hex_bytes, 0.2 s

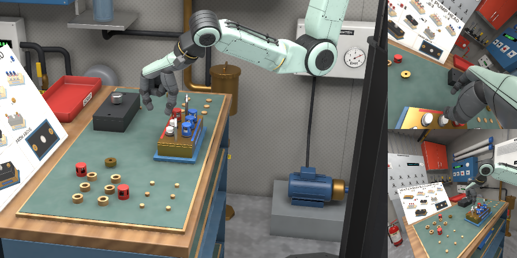R -89 597 1400, -1 100 2, -85 -2 52, 22, tips 19 28 149, 20 85 150, 8 53 87, -13 48 79. Base. Camera 720, 0 43 90, 100 -1 0

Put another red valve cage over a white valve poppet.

9A687982181081762FCE18008008008008008007FF7FF812800800800800800800
